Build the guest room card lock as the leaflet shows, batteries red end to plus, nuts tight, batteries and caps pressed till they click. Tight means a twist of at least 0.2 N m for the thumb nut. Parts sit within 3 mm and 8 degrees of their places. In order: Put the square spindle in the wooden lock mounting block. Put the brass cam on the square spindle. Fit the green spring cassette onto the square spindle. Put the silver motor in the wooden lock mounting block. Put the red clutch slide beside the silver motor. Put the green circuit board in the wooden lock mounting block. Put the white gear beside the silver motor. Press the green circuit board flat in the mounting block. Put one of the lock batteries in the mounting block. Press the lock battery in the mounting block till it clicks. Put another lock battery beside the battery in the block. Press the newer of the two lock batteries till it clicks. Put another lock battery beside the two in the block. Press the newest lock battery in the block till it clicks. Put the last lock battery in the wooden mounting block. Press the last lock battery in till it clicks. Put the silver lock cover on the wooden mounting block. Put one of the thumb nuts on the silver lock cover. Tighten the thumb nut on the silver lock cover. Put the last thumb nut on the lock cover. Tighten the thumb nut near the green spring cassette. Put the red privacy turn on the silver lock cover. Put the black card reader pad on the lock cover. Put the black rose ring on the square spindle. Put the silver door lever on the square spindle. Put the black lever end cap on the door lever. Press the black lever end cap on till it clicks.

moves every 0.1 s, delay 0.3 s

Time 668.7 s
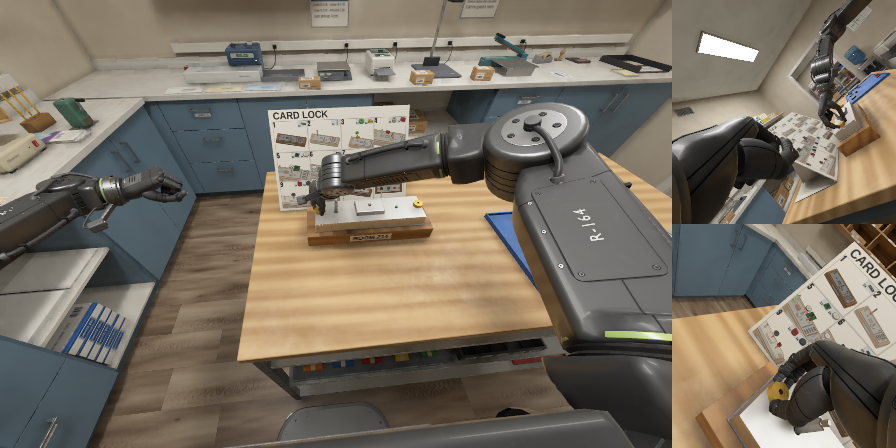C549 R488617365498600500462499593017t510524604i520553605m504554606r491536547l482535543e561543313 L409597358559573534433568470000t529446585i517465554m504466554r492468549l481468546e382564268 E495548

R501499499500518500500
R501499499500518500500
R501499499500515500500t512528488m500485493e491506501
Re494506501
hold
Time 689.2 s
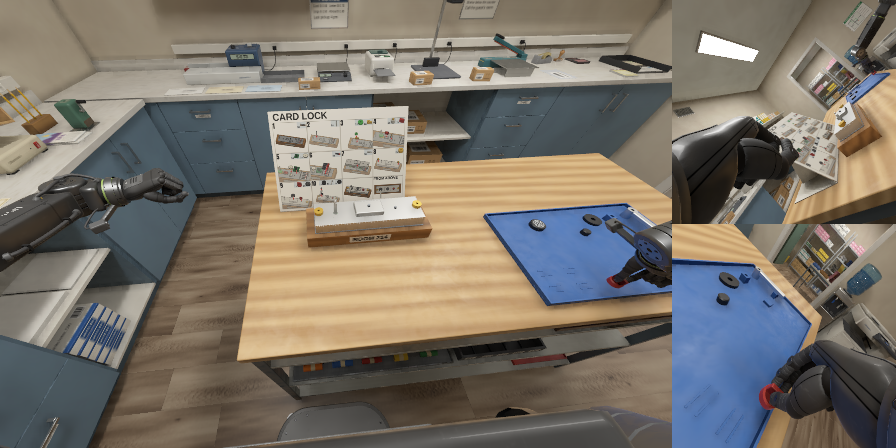C549 R667624316501600501599499516003t513531604i520547605m506545605r492534548l482534543e628560239 L409598358559573534433568470000t529446585i517465554m504466554r492468549l481468546e382564269 E495548

R495496501500497500500
R487492504500491501500
R480489507500486501500
R476487507500482501500
R474487508500481500500
R473486508500481500500
R472486508500482500500
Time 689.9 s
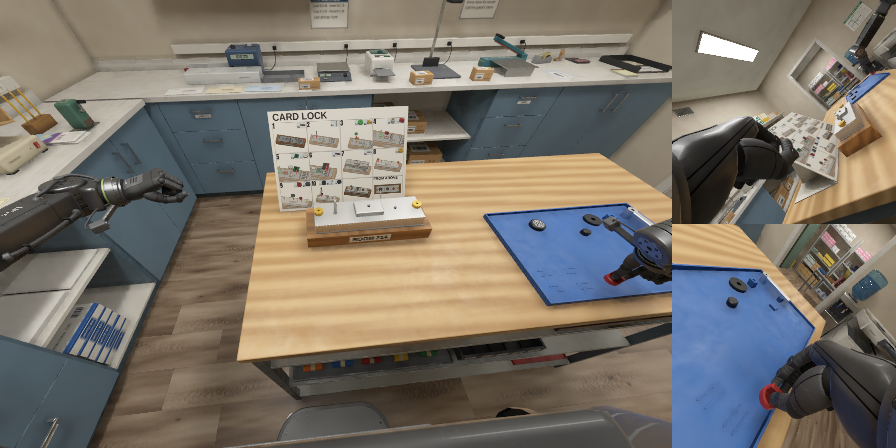C549 R665623317500600500598500521003t513531604i520547605m506545605r491535547l482535543e628561238 L409598358559573534433568470000t529446585i517465554m504466554r492468549l481468546e382564269 E495548

R471486507500482501500
R466487510500481501500
R457488514500480501500
R448488518500480500500t502512496i499496498m498492496r500501499
R443489521500480500500
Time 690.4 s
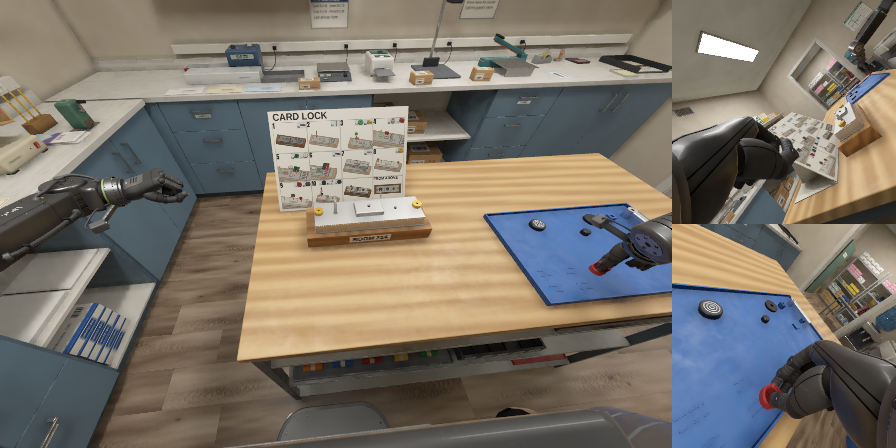C549 R653617321500600500588500547003t513531604i520547605m506545605r491535547l482535543e628561234 L409598358559573534433568470000t529446585i517465554m504466554r492468549l481468546e382564269 E495548

R441490523500480500500
R440490525500480501500t501512496m500494497
R440490525500480501500
R441488524500481501500
R441488523500480501500
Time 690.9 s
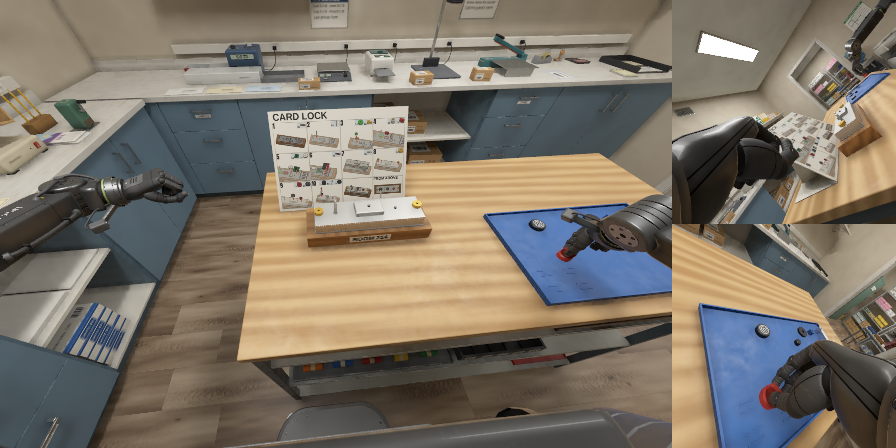C549 R633613328500600500572500570003t514531604i520547605m504544605r491536547l482535543e629560237 L409598358559573534433568470000t529446585i517465554m504466554r492468549l481468546e382564269 E495548

R441489522500480501500
R442490523500481501500
R443491524500482500500
R444492525500484500500
R444493525500484500500e486487543
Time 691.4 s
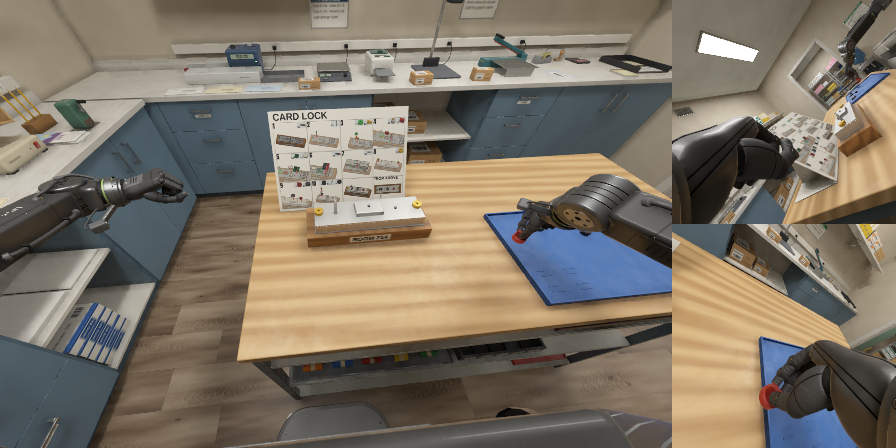C549 R609609338500600499550501587003t514531604i520547605m505545605r491536547l482535543e628556248 L409598358559573534433568470000t529446585i517465554m504466554r492468549l481468546e382564269 E495548

R444493525501485501500t500512496e483485544
R444493526501484501500
R445493527501485501500
R445492527500484500500
R445493527500485500500
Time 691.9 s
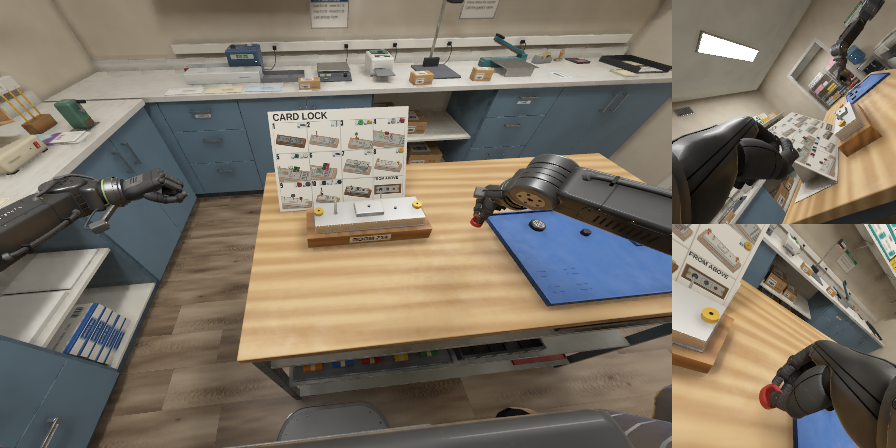C549 R586606349500600499528501596003t514531604i520547605m505545605r491536547l482535543e624552265 L409598358559573534433568470000t529446585i517465554m504466554r492468549l481468546e382564269 E495548

R445493528500484500500
R449495526501486501500
R458500522501488501500e473495531
R466503516501491501500t499511496i499495499
R471505513501492501500
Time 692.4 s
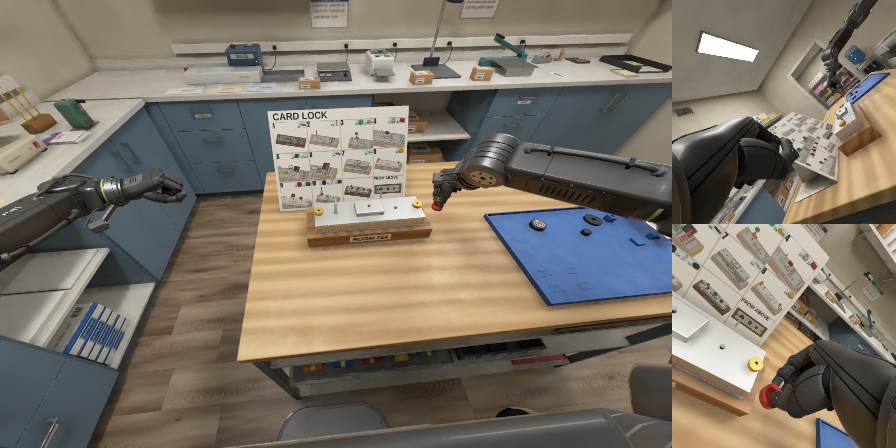C549 R564603360500600499507501600002t513531604i520547605m505545605r491536547l482535543e614547282 L409598358559573534433568470000t529446585i517465554m504466554r492468549l481468546e382564268 E495548

R473505511501493500500
R474506511501493500500
R479507508501494500500
R487508505
R495509502
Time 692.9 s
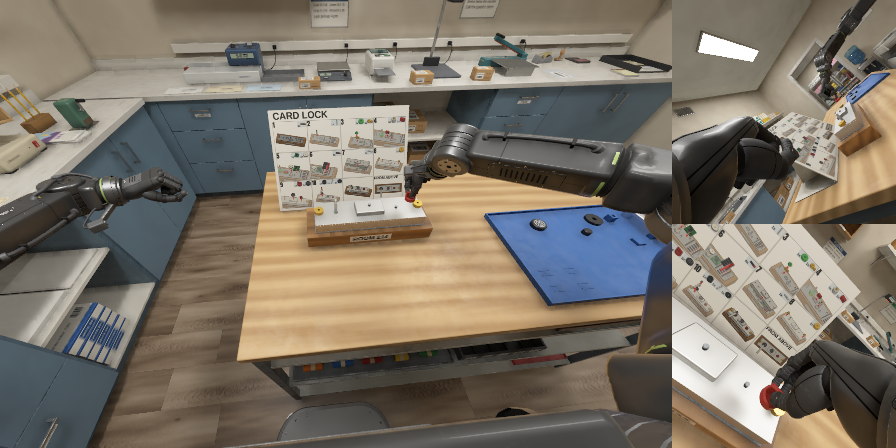C549 R549604368500600499492501600002t513531604i520547605m505545605r491536547l482535543e605545293 L409597358559573534433568470000t529446585i517465554m504466554r492468549l481468546e382564268 E495548

R500510500
R501511499
R501511499
R500509500
hold
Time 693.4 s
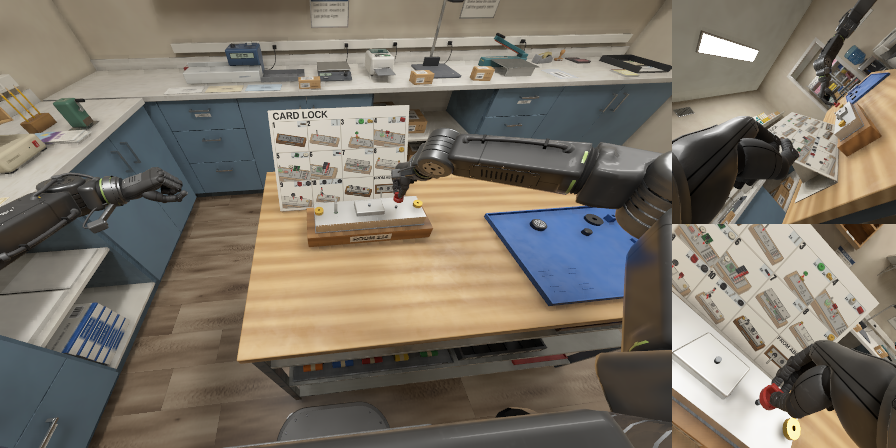C549 R544607371500600499487501599002t513531604i520547605m505545605r491536547l482535543e601547296 L409597358559573534433568470000t529446585i517465554m504466554r492468549l481468546e382564268 E495548

hold
hold
hold
hold
hold
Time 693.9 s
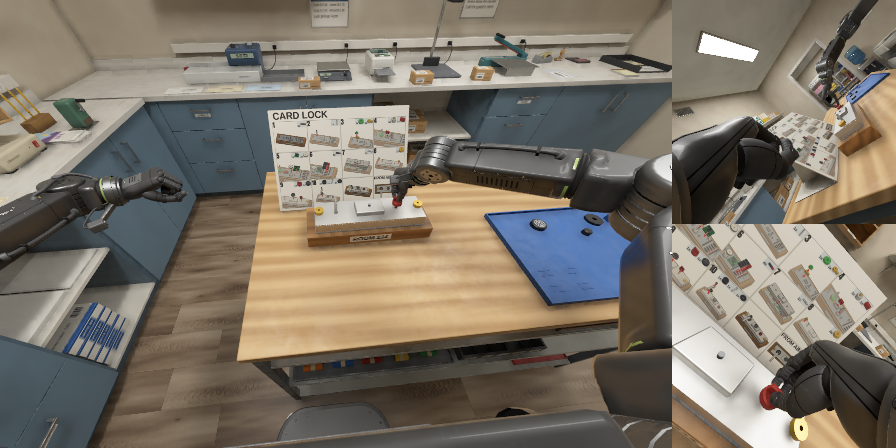C549 R543610371500600500487500599002t513531604i520547605m505545605r491536547l482535543e600548297 L409597358559573534433568470000t529446585i517465554m504466554r492468549l481468546e382564268 E495548

R502500498
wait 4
R500500498504495501500
R499502498506491502500
R499504498506491502500
R500504498
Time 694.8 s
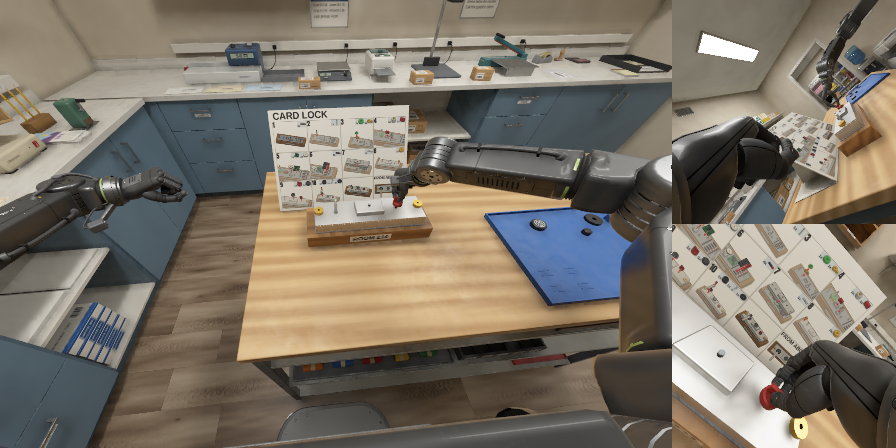C549 R544611371500600500487500599002t513531604i520547605m505545605r491536547l482535543e601549297 L409597358559573534433568470000t529446585i517465554m504466554r492468549l481468546e382564268 E495548

R500503499
Re499498501
hold
hold
hold
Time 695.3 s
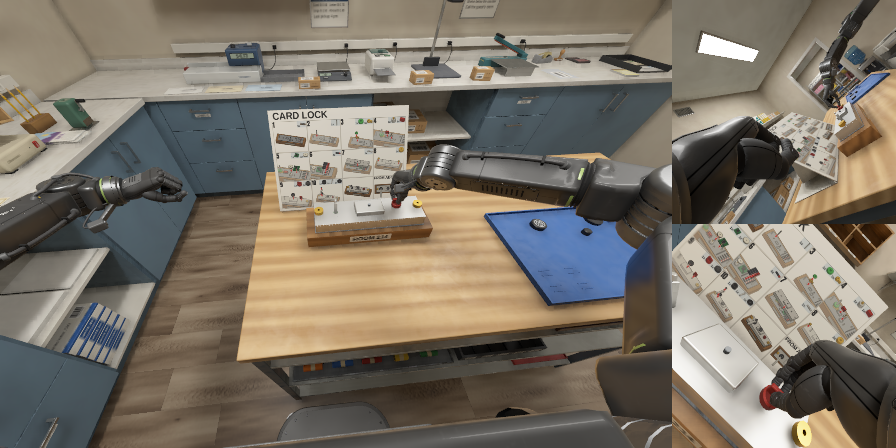C549 R543612371498600506478494597002t513531604i520547605m505545605r491536547l482535543e603550295 L409597358559573534433568470000t529446585i517465554m504466554r492468549l481468546e382564268 E495548

hold
R501499498
R501500498
hold
R501500498
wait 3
R501500499
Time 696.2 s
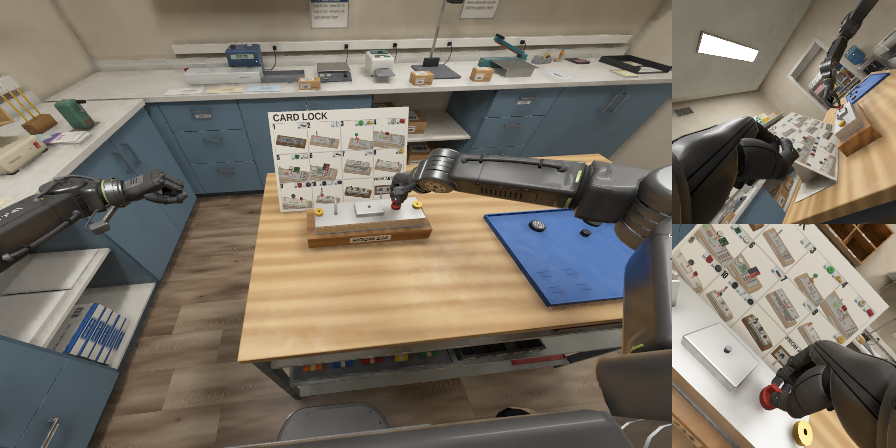C549 R543614370498600505478494597002t513531604i520547605m505545605r491536547l482535543e603551295 L409599358559573534433568470000t529446585i517465554m504466554r492468549l481468546e382565268 E495548

R501501499
R502502499
R501502499
R501502499
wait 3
R501500498
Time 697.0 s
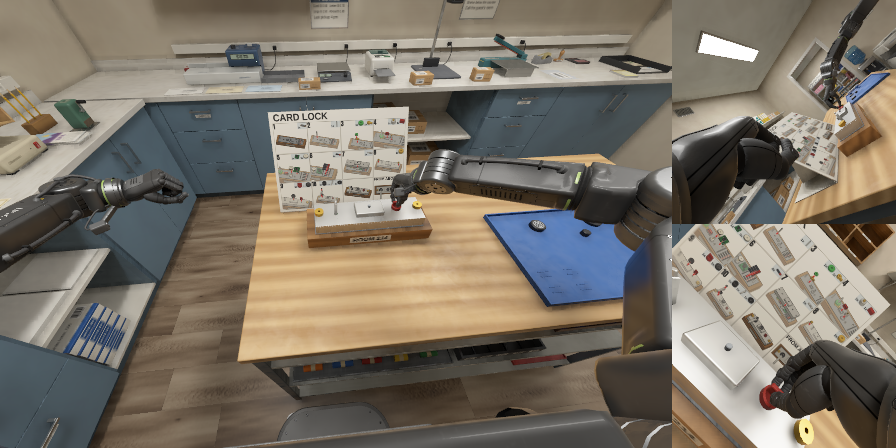C549 R544614370498600505478494597002t513531604i520547605m505545605r491536547l482535543e603551295 L409599358559573534433568470000t529446585i517465554m504466554r492468549l481468546e382565268 E495548

R501501498t498511496i499495498m500494497
R500502498
R500502499
hold
hold
R501501499500504500500
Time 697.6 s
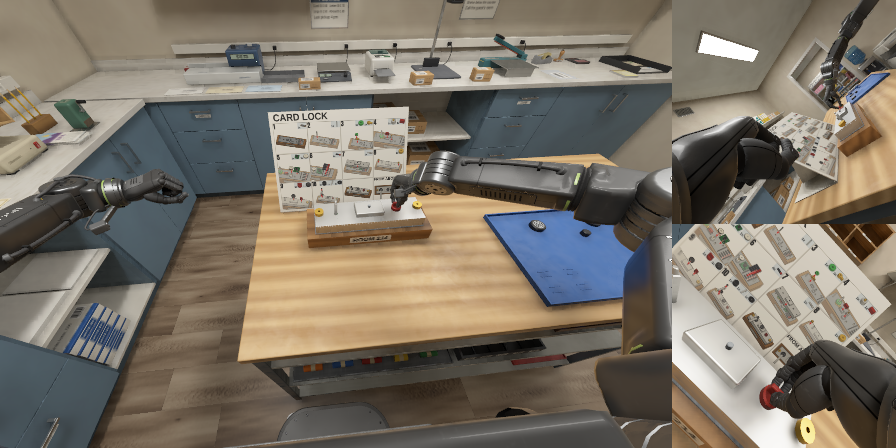C549 R544615370498600506479494597002t512531604i520547605m505545605r491536547l482535543e603552295 L409599358559573534433568470000t529446585i517465554m504466554r492468549l481468546e382565268 E495548

R501501499500507500500
R500502498500507500500
R500503498
R500504498t501511496
R501504498
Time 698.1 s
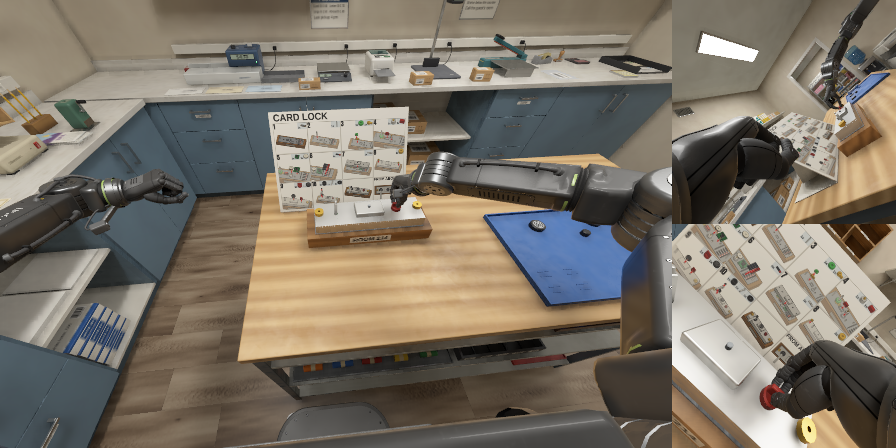C549 R543615371498600506482494598002t512531604i520546605m505546605r491536547l482535543e603552295 L409599358559573534433568470000t529446585i517465554m504466554r492468549l481468546e382565268 E495548

R501505499
R501506499
R501506499500500500500
hold
hold
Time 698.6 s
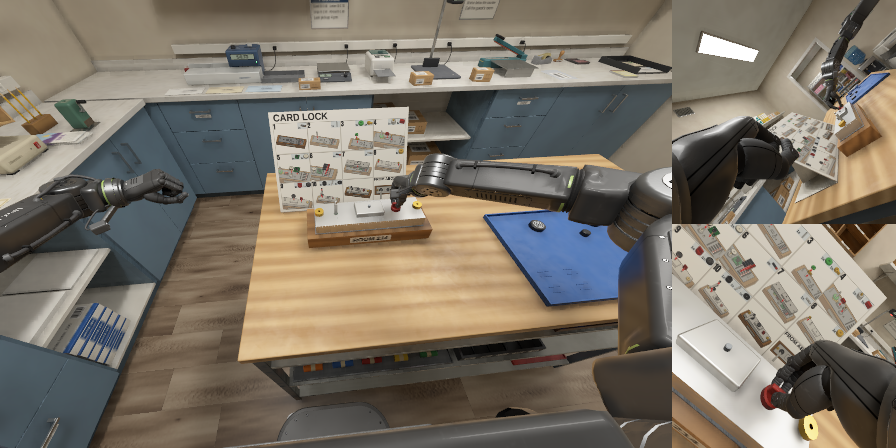C549 R543616371498600506485494599002t512532604i520546605m506546605r491536547l482535543e602552296 L409599358559573534433568470000t529446585i517465554m504466554r492468549l481468546e382565269 E495548

hold
R501506499
R501507499
hold
Rt502510497m499492497
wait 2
R501506500
R501504500
R501503499
R501501499t503511497m500492496
R501499499
R501498499
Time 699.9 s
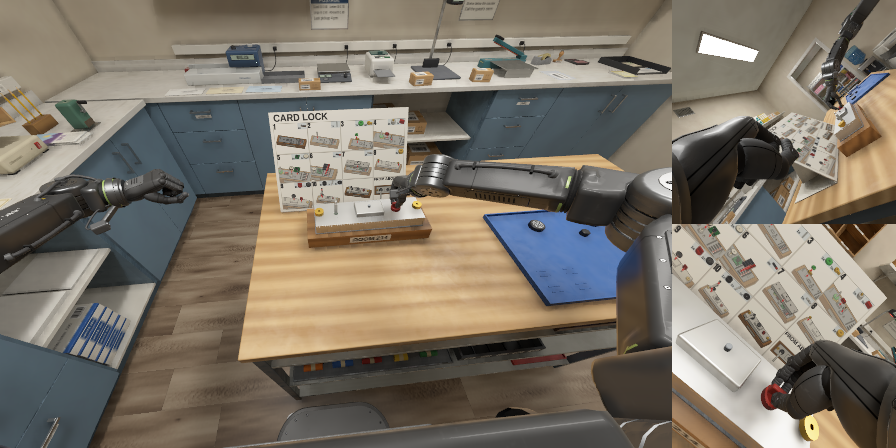C549 R543616371498600506485494599002t511531604i520546605m505546605r491536547l482535543e602553297 L409599358559573534433568470000t529446585i517465554m504466554r492468549l481468546e382565269 E495548

hold
hold
hold
R500498498
R500497498
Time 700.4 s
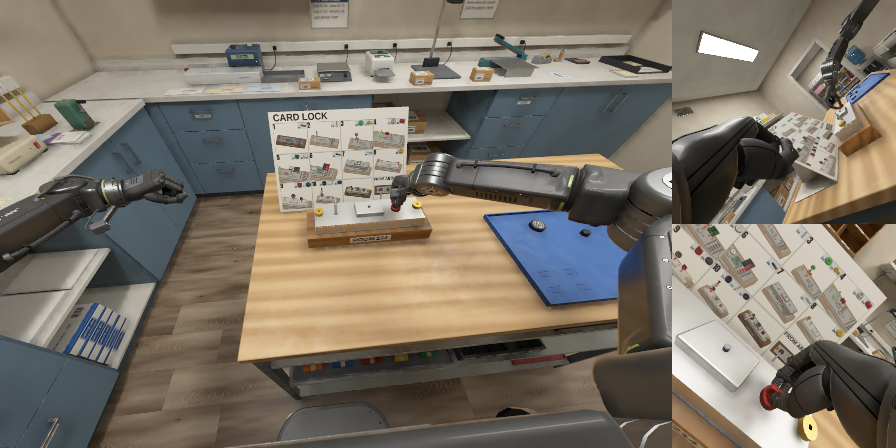C549 R543616371498600506485494599003t512531604i520546605m506545605r491536547l482535543e602552296 L409599358559573534433568470000t529446585i517465554m504466554r492468549l481468546e382565268 E495548

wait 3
R500498499t501506498i500498499m499495497
Rt500499500i500499500m500499500
Ri500501500m500501500
Rt500499500i500502500m500502500
Rt500499500i500503500m500502500
Rt500498500i500503500m500503500
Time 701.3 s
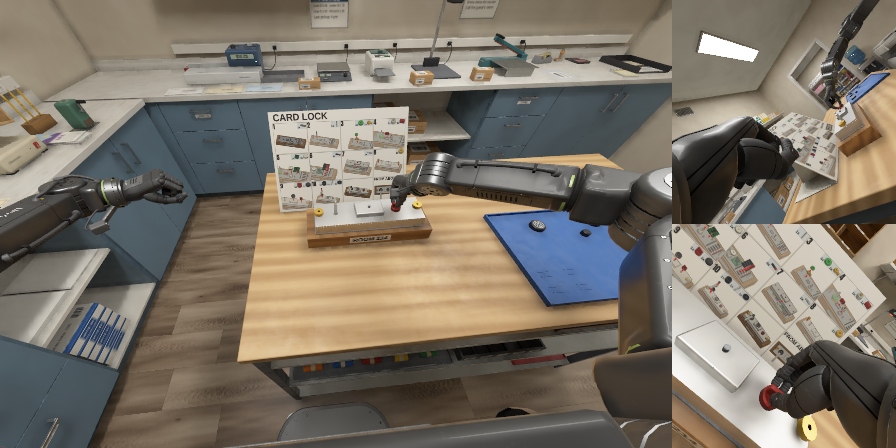C549 R543615370498600506485494599005t512529605i520547605m506546606r491536547l482535543e602552295 L409599358559573534433568470000t529446585i517465554m504466554r492468549l481468546e382565268 E495548

Rt500493500i500508500m500509499r500499503l500498502
Rl500499502
Rm499506500r500498506l500498505
Rm499502500r500500504l500500503
Rr500500502
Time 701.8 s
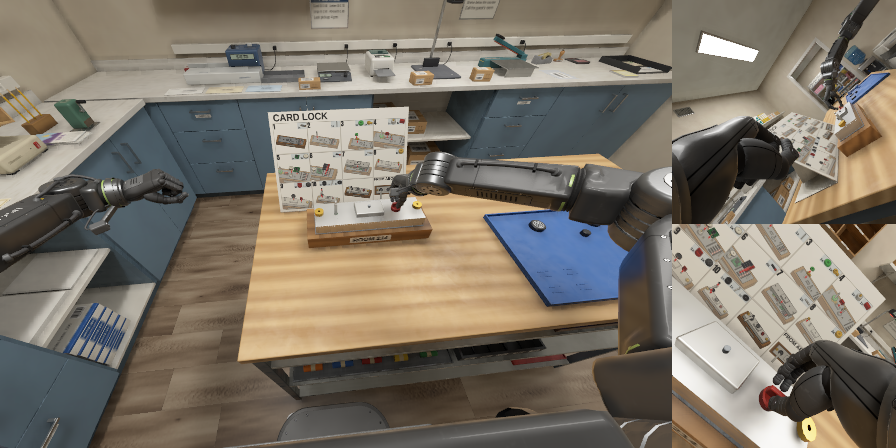C549 R543615371498600506485494599016t512525605i520553605m506553605r491535548l482534544e602552296 L409599358559573534433568470000t529446585i517465554m504466554r492468549l481468546e382565268 E495548

Rr500500502l501500501
Rl500500501
Rl500500501
Rr500500502l500500501
Rl501499502
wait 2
R500488498t501495500i500506500m500506500 Le500505501
R503479498500501500500t501489500i500512500m500511500
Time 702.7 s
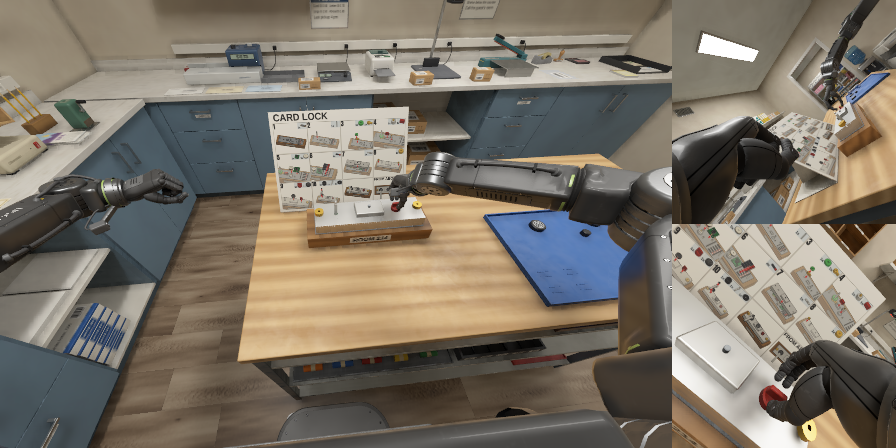C549 R543615370498600506485494599022t512522605i520556605m505557605r492534555l482533550e602552296 L409599358559573534433568470000t529446585i517465554m504466554r492468549l481468546e382565268 E495548

R515475498499504500500t500485500i500515500m500515500
R529477498497507500500
R540482498495510499500i500506500
R547485498495511499500e514492485
R553494497496512499500e516496483
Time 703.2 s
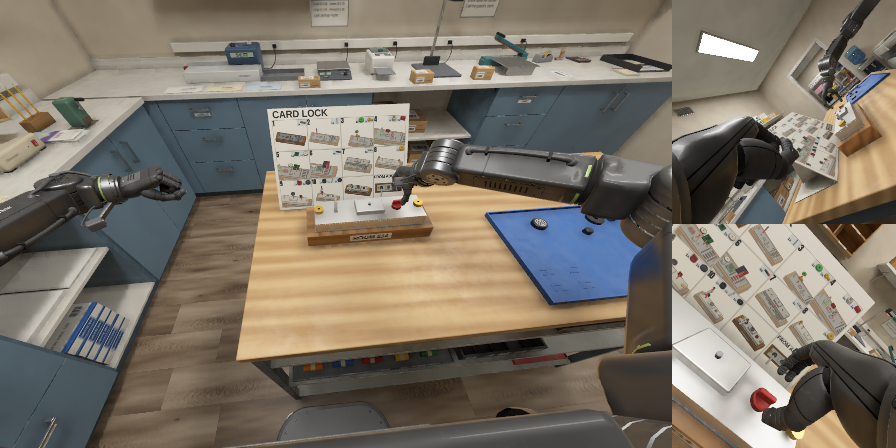C549 R545607370499600506487494599047t513510605i520569605m505569605r492534556l482533550e604549294 L409596358559573534433568470000t529446585i517465554m504466554r492468549l481468546e382563268 E495548

R559503495498513500500e520501478
R565511493499514500500e521506476
R568515493500515500500
R568515493500515500500
R567513494500515500500
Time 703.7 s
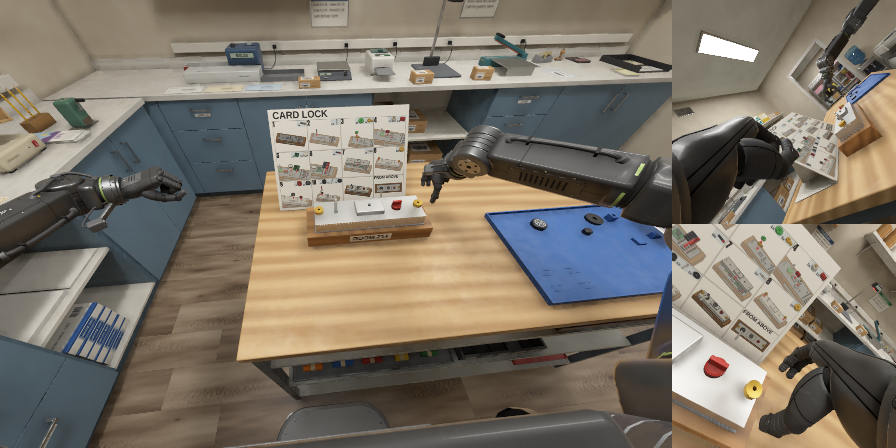C549 R565605369499600500503500600054t512506605i520573605m505573605r492534556l482533550e610548287 L409597358559573534433568470000t529446585i517465554m504466554r492468549l481468546e382564268 E495548

R565512494500515499500
R564512495500515499500
R564511495500515499500
R565510497500515500500
R562510498500513500500e503502494 Le501501503
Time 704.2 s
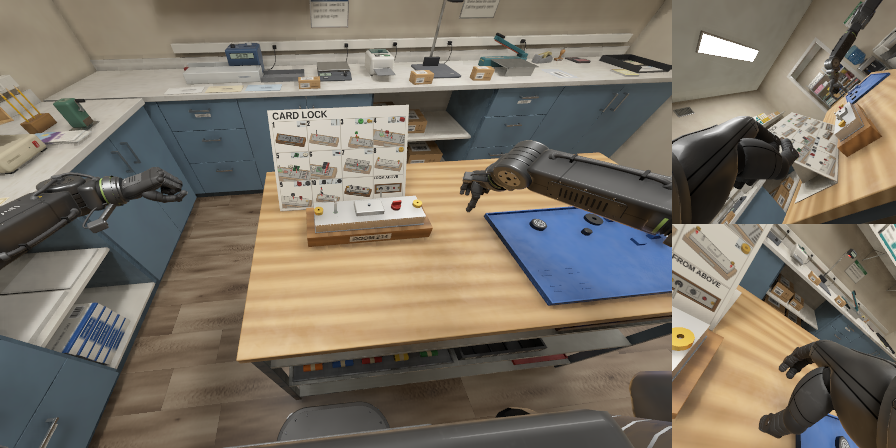C549 R590610367499600500522500598055t512506605i520573605m505573605r492534556l482533550e618552277 L409597358559573534433568470000t529446585i517465554m504466554r492468549l481468546e382564268 E495548

R557511500500511499500
R554510501500510499500
R552510502500509499500
R553509502500509499500
R553509501501509499500
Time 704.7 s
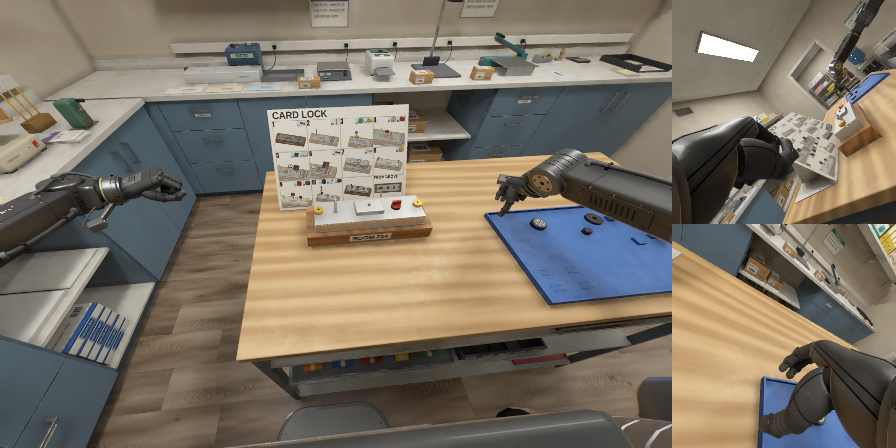C549 R617615367499600500542500591055t512506605i520573605m505573605r492534556l482533550e620553272 L409597358559573534433568470000t529446585i517465554m504466554r492468549l481468546e381563268 E495548

R553508500501509499500
R553508501501508499500
R553509501500508500500
R550509502500508500500
R537512502500506499500
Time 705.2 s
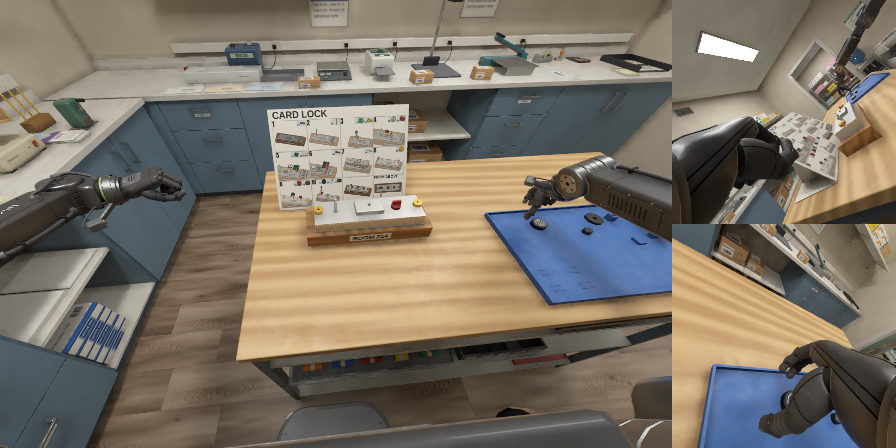C549 R639619367499600500553500585055t512506605i520573605m505573605r492534556l482533550e619555274 L409597358559573534433568470000t529446585i517465554m504466554r492468549l481468546e381563268 E495548

R522515501
R510518500
R505518498
R503513498
R501507498
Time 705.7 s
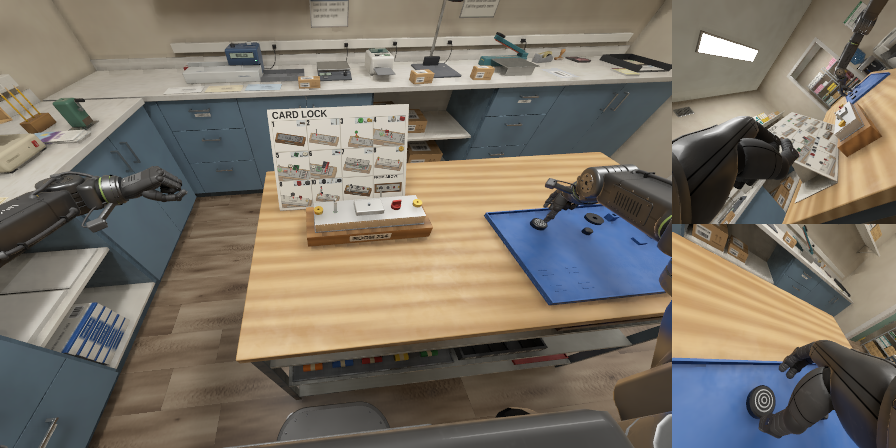C549 R655624368499600500560501580055t512506605i520573605m505573605r492534556l482533550e614560281 L409597358559573534433568470000t529446585i517465554m504466554r492468549l481468546e381563268 E495548

hold
hold
hold
hold
hold
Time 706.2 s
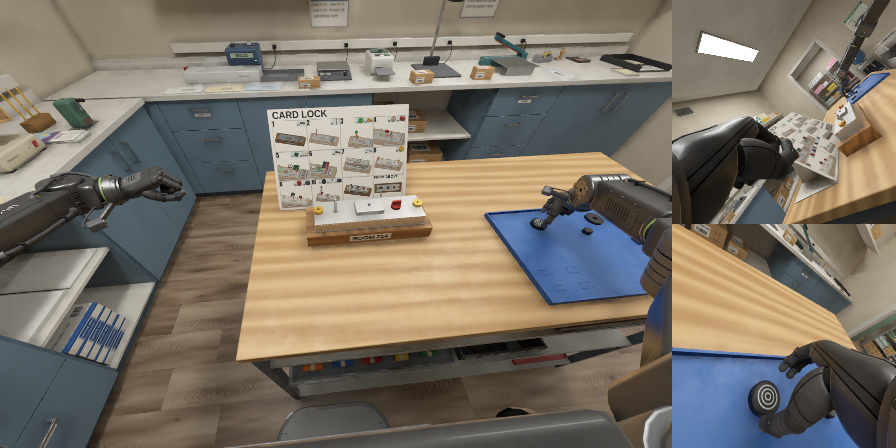C549 R656629368500600500560500580055t512506605i520573605m505573605r492534556l482533550e613564283 L409597358559573534433568470000t529446585i517465554m504466554r492468549l481468546e381563268 E495548

R498499499
R498498499
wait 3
R497506498
R496512497501500501500e497503504
R496513497
R498510497
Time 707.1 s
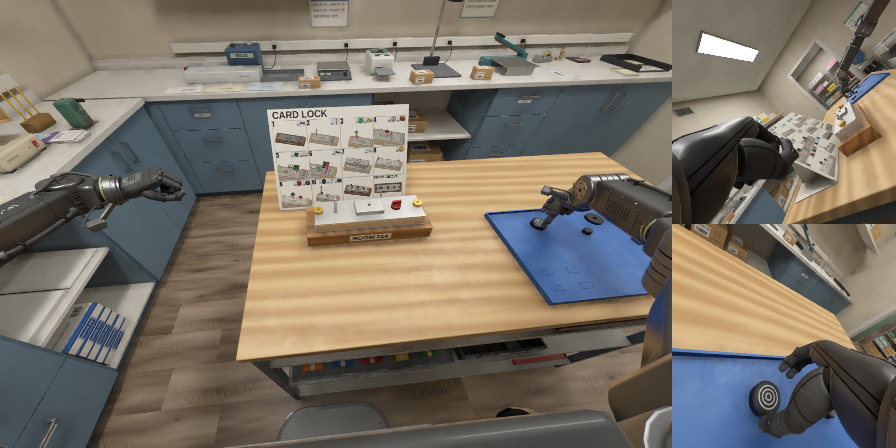C549 R656628368500600500560500580055t512506605i520573605m505573605r492534556l482533550e613563283 L409597358559573534433568470000t529446585i517465554m504466554r492468549l481468546e381563268 E495548

R499506497
R499505497
R499503498
hold
hold
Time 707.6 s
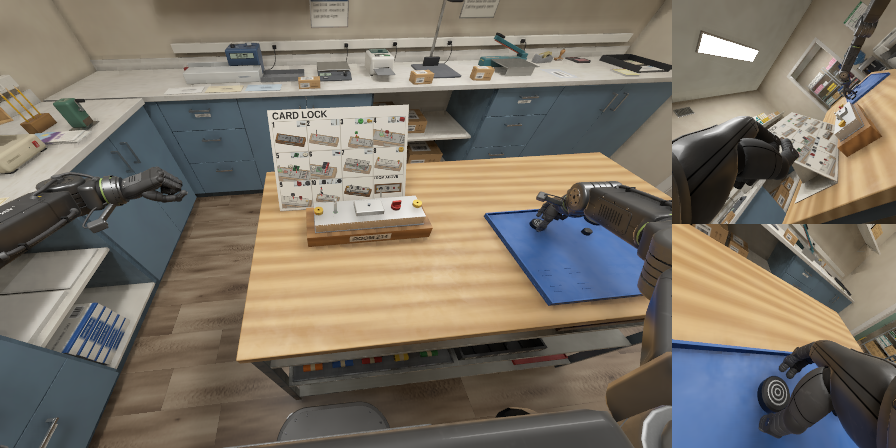C549 R655633368499600501560500580055t512506605i520573605m505573605r492534556l482533550e612565284 L409597358559573534433568470000t529446585i517465554m504466554r492468549l481468546e382564268 E495548

hold
R500500499
hold
R501501499
R500500499
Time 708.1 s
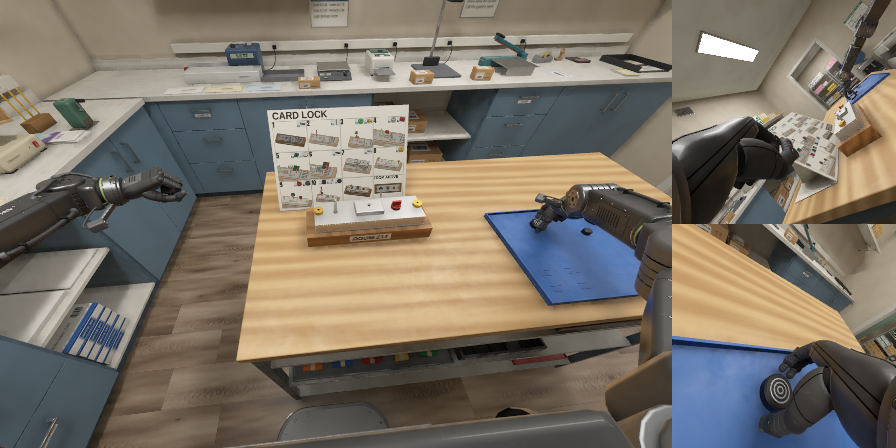C549 R655634367499600501560500580055t512506605i520573605m505573605r492534556l482533550e612566284 L409597358559573534433568470000t529446585i517465554m504466554r492468549l481468546e382564268 E495548

hold
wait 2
Rt500505500i500494500m500495500
hold
Rm500495500
Rt500504500i500495500m500495500
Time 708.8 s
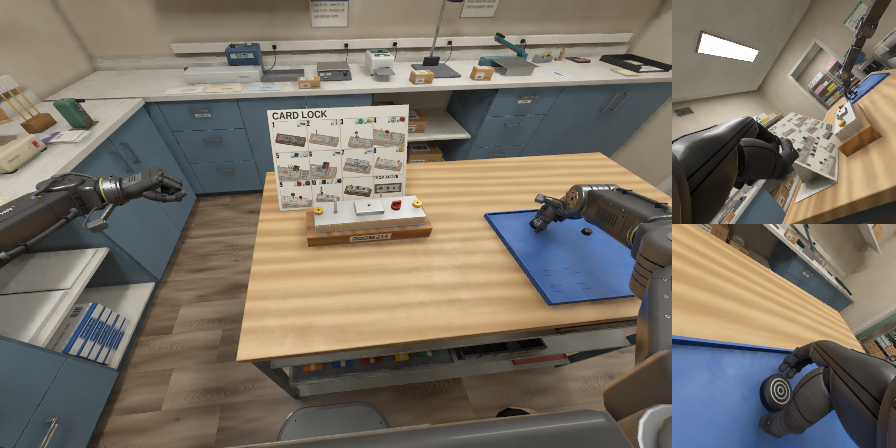C549 R656635368499600501560500580055t512506605i520573605m505573605r492534556l482533550e611566285 L409597358559573534433568470000t529446585i517465554m504466554r492468549l481468546e382564268 E495548

Rt500504500i500495500m500495500
Rt500504500i500495500m500495500
Rt500504500i500495500m500495500
Rt501502500i500499500m500499500
Rt501509499i499497500m500497499r500500499l500500499
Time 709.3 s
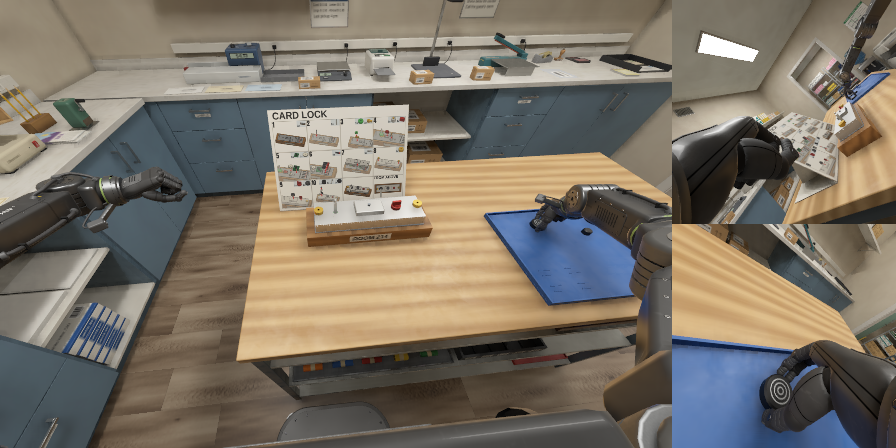C549 R656635368499600501560500580042t512511605i520565605m505566605r492534556l482533550e611566285 L409597358559573534433568470000t529446585i517465554m504466554r492468549l481468546e382564268 E495548

Rt501515497i499495499m500495498r500500497l500500498
Rt501516497i499494499m500494498
Rt501516497i499491498m500492498l501500498
Rm500491498r500500498l501500498
Rr500500498
Rr500500498l500500498
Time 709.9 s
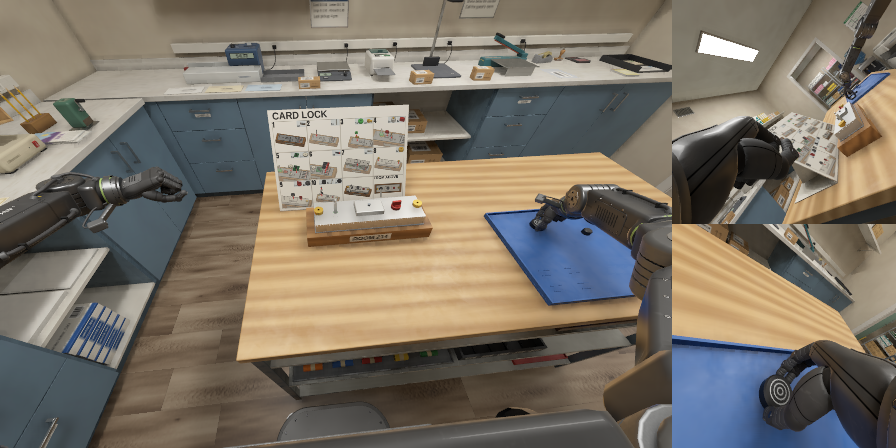C549 R656635368499600501560500580036t513515604i520563605m505563605r492534553l482533548e611566285 L409597358559573534433568470000t529446585i517465554m504466554r492468549l481468546e382564268 E495548

hold
Rr500500498l500500498
R499495498
R500492498
R500488499r500501498l500501499
R499487500
R496484499
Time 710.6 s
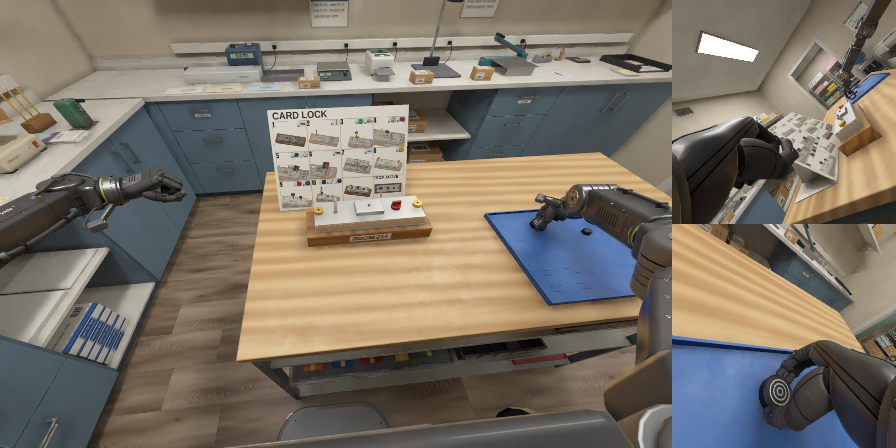C549 R656634368499600501560500580036t513514604i520562605m505563605r492534550l482533545e611566284 L409597358559573534433568470000t529446585i517465554m504466554r492468549l481468546e382564268 E495548

R493482499
R492480499
R491481499
R494486498
hold
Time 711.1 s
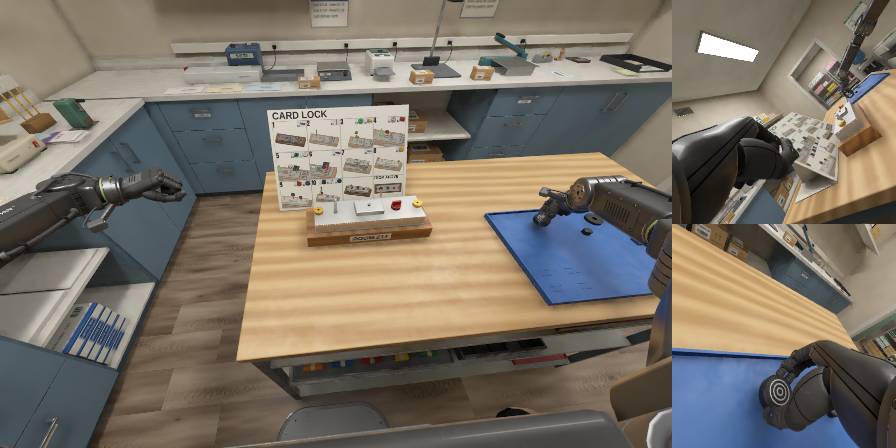C549 R655629368499600501560500580036t513514604i520562605m505562605r492535548l482534544e613563283 L409597358559573534433568470000t529446585i517465554m504466554r492468549l481468546e381564268 E495548

hold
hold
hold
R484494499500498500500
R468489499500495500500
R454484499500493500500
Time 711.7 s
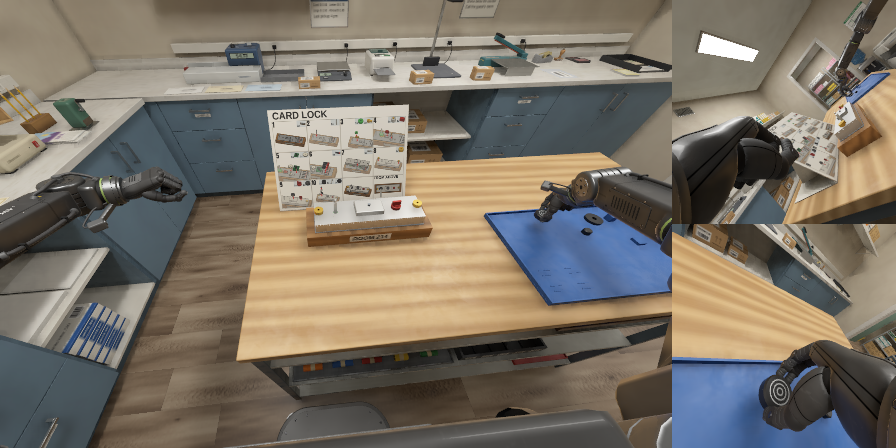C549 R653625368499600501560500580036t513514604i520562605m505562605r492535548l482534544e615560280 L409597358559573534433568470000t529446585i517465554m504466554r492468549l481468546e382564268 E495548

R450482498500491500500
R449481498500491500500
R450481497499491500500e505489492 Le501501503
R449482496499491500500
R449482494499491500500
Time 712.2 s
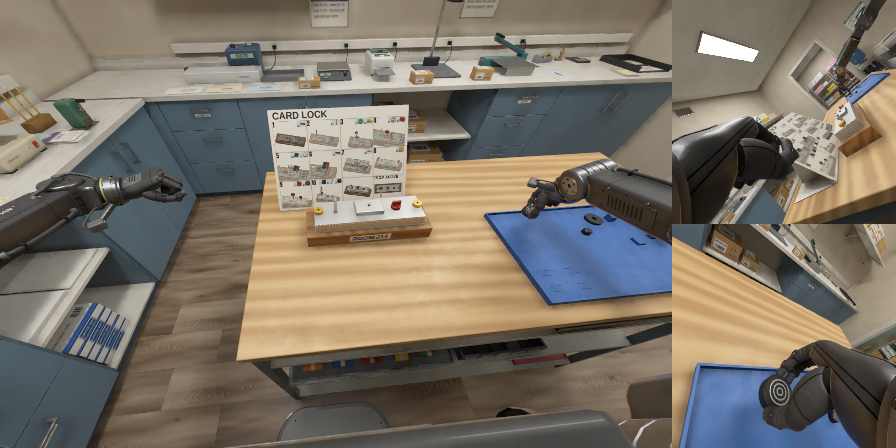C549 R639620368500600501553500585036t513514604i520562605m505562605r492535548l482534544e618557276 L409597358559573534433568470000t529446585i517465554m504466554r492468549l481468546e382564268 E495548

R447481494500491500500
R446481495500491501500
R444484497500491501500
R442488498499491501500
R441491499499490500500e492493514
